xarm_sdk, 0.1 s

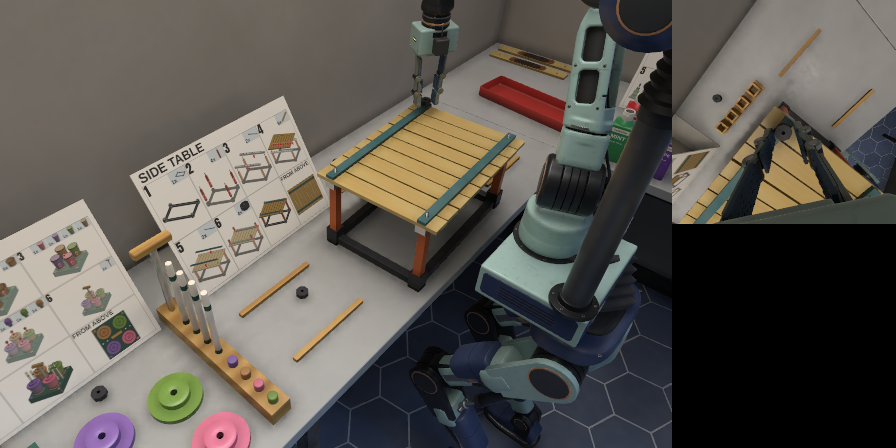R 454 -134 233, 0 0 -100, -54 -84 0, 34. Base. Camera -172 908 880, 49 -55 -67, -75 -67 0
arm.set_servo_cartesian([453.7, -133.5, 233.3, 179.9, 0.3, -32.5])
arm.set_gripper_position(211)
base.move(0.0, 0.0, 0.0)

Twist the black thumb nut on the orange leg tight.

arm.set_servo_cartesian([454.3, -134.2, 233.3, 179.9, 0.3, -5.5])
